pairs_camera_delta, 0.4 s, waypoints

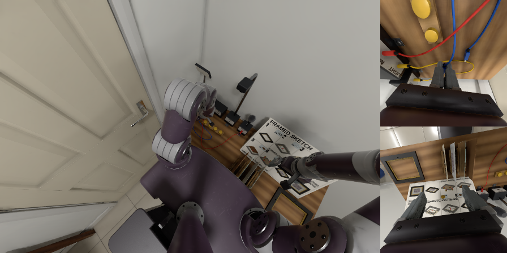R 402 198 612, 7 38 92, -75 -59 30, 88. L 57 -74 1003, -21 7 97, -86 46 -22, 9. Base. Camera 930, 0 -44 -90

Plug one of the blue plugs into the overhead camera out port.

R: position x=+4 y=-10 z=+49 rotation rx=+10.9 ry=+7.0 rz=-6.0 grip=-8 | L: position x=-5 y=-29 z=-56 rotation rx=-0.2 ry=+4.4 rz=+9.2 grip=-9 | base forward=+0 left=+0 turn_left=+0.0
